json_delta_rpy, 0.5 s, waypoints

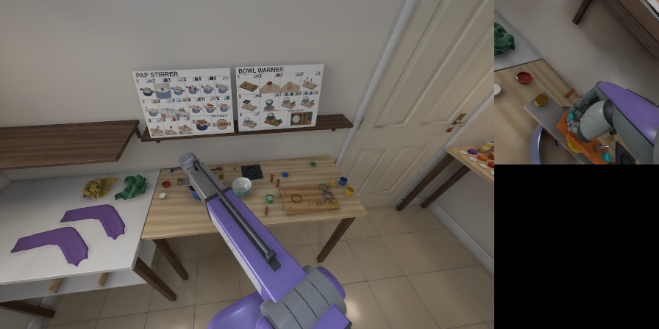R 805 104 144, 3 0 -100, 99 -16 3, 8, tips 16 37 121, 24 62 122, 6 59 123, -8 29 64, -18 31 57. Base. Camera 31 136 892, 66 -31 -69, -43 -90 0

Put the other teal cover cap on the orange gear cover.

{"arm": {"position": {"x": -2.7, "y": -0.9, "z": -2.0}, "grip": 0.00, "thumb": {"thumb_x": 0.6, "thumb_y": 8.2, "thumb_z": -2.9}, "index": {"index_x": -0.8, "index_y": -2.9, "index_z": -0.2}, "middle": {"middle_x": -0.3, "middle_y": -5.0, "middle_z": -2.2}, "ring": {"ring_x": -0.4, "ring_y": 0.0, "ring_z": -1.0}, "little": {"little_x": 0.8, "little_y": 0.2, "little_z": 0.5}}, "base": {"forward": -0.3, "left": 0.1, "turn_left": 0.0}}
